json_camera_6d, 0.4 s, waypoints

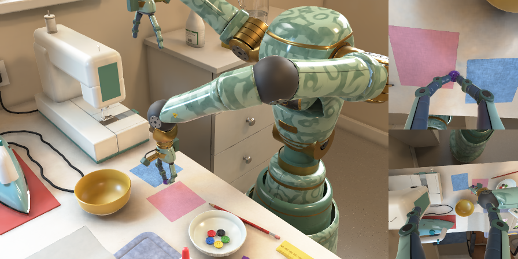R -104 -201 835, 1 85 53, 67 39 -63, 83, tips 0 -50 96, 0 49 97. L -65 117 889, 1 85 53, -67 -39 64, 6, tips 0 9 96, 0 -8 97. Camera 597, 0 -85 -53
{"right": {"position": [-0.104, -0.201, 0.835], "rotation": [0.744, -0.356, 0.565, 0.668, 0.389, -0.634], "gripper": 0.083, "thumb": [0.000, -0.050, 0.096], "index": [0.000, 0.049, 0.097]}, "left": {"position": [-0.065, 0.117, 0.889], "rotation": [-0.745, 0.356, -0.564, -0.667, -0.389, 0.635], "gripper": 0.006, "thumb": [0.000, 0.009, 0.096], "index": [0.000, -0.008, 0.097]}}

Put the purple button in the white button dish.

{"right": {"position": [-0.104, -0.201, 0.835], "rotation": [0.744, -0.355, 0.566, 0.668, 0.390, -0.633], "gripper": 0.083, "thumb": [0.000, -0.049, 0.096], "index": [0.000, 0.049, 0.097]}, "left": {"position": [0.023, 0.159, 0.768], "rotation": [-0.745, 0.355, -0.565, -0.668, -0.390, 0.634], "gripper": 0.000, "thumb": [0.000, 0.001, 0.093], "index": [0.000, 0.004, 0.091]}}
